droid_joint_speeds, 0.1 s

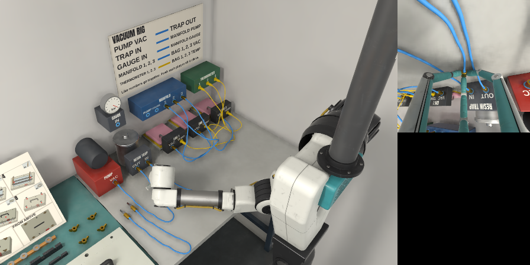R joints 20 -6 -41 74 -31 -80 15, 642 -59 18, 56 -35 -75, 78 53 33, 12, tips 0 -13 199, 11 8 200, -9 5 199. Torso joints 532. Base. Camera -149 555 1101, 51 -57 -64, -74 -67 0

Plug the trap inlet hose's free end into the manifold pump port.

[0.02, 0.02, -0.01, 0.04, 0.03, -0.04, -0.02, 1.00, 0.000, 0.000, 0.000, 0.000, 0.000, 0.000, 0.000, 0.000, 0.000, 0.000, 0.000, 0.000, 0.00]
